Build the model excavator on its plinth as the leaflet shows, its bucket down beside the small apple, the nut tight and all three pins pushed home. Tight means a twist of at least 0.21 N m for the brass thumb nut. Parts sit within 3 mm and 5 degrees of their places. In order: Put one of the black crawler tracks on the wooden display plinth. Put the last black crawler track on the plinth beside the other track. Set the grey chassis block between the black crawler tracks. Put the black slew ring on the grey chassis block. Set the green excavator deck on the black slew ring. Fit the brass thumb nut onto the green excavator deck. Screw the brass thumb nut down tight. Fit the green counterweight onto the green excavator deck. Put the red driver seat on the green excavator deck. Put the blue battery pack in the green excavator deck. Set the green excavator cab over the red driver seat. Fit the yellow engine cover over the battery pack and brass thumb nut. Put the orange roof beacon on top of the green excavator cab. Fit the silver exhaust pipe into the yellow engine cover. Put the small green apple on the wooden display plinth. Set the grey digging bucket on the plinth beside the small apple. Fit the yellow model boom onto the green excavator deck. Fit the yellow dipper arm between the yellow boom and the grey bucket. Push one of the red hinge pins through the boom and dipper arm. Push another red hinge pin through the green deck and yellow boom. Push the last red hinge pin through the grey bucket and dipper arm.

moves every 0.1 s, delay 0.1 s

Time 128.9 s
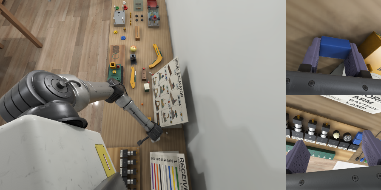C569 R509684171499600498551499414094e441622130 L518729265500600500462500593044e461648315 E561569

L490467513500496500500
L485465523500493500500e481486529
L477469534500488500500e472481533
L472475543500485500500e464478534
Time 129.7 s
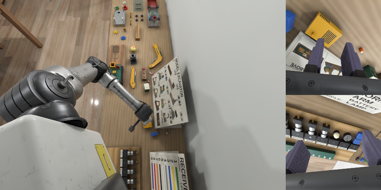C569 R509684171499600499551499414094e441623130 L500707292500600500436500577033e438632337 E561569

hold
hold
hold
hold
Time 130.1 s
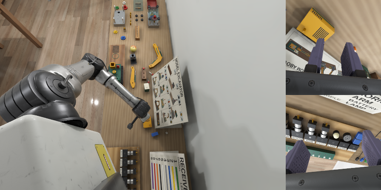C569 R509684171499600498551499414094e441622130 L499707292500600500436500576033e438632337 E561569

hold
L500501496501505500528
L500503491501511501500
L501505483502520502500
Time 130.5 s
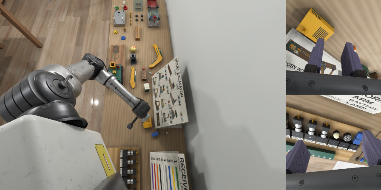C569 R509684171499600498551499414094e441622130 L499707291500600501440500580033e439633337 E561569

L502507478503528502500
L504510474504535503500
L507511472505541505500e536510488
L511511473504543506500e542508487
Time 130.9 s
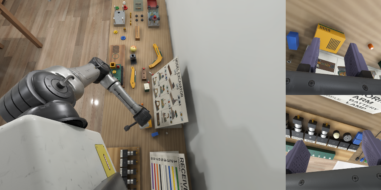C569 R509684171499600498551499414094e441622130 L501711281497600506481493598055e451637332 E561569

L515511476504543506500e543506485
L517511479504542507500e544504484
L520510482503542508500
L524510485503542510500
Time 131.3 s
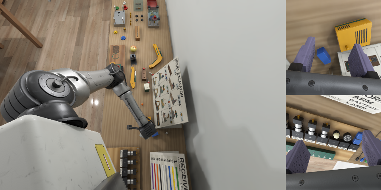C569 R509684171499600498551499414094e441623130 L507716271494599515546489588061e470639325 E561569

L526510487503541510500
L526509490502537509500
L523508494502531508500
L518505497502522506500
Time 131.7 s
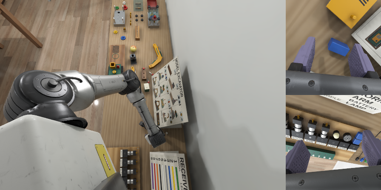C569 R509684171499600498551499414094e441622130 L518720266492597523588496547061e487638317 E561569

L512503498501514504500
L505502499500507502500
hold
L500500500
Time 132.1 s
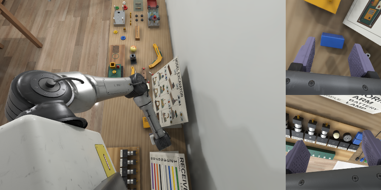C569 R509684171499600498551499414094e441622130 L523722265491596526595501530061e491637314 E561569

hold
hold
L499505500
L499510500
L499516499
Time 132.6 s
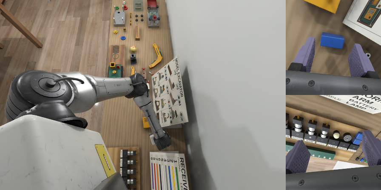C569 R509684171499600498551499414094e441622130 L523724265491596526595500530061e490638313 E561569

L500519499e501505489
L500517499e502504491
L500511499
L499505500
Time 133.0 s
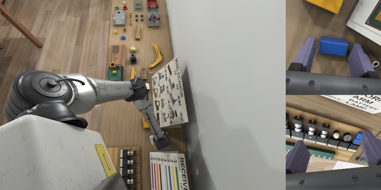C569 R509684171499600498551499414094e441623130 L523731265491596526595500530061e491640309 E561569

L500501500
hold
hold
L500500500500500500472
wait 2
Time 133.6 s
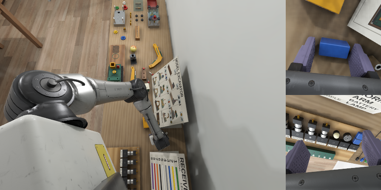C569 R509684171499600498551499414094e441622130 L523731265491596526595500530061e491640309 E561569

hold
hold
hold
hold
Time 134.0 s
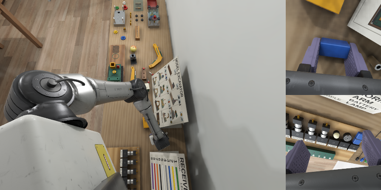C569 R509684171499600498551499414094e441622130 L523731265491596526595500530044e491640309 E561569

L500497500500500499500
L500493500500498497500
L501489500500494493500
L501487500500491488500
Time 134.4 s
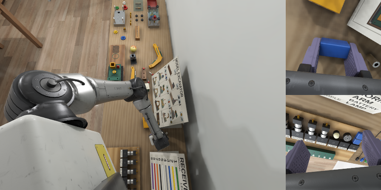C569 R509684171499600498551499414094e441622130 L523728265495597526594495534044e489639312 E561569

L501486499498487483500
L501485498496483480500
L501488498494481478500
L501492497491481477500
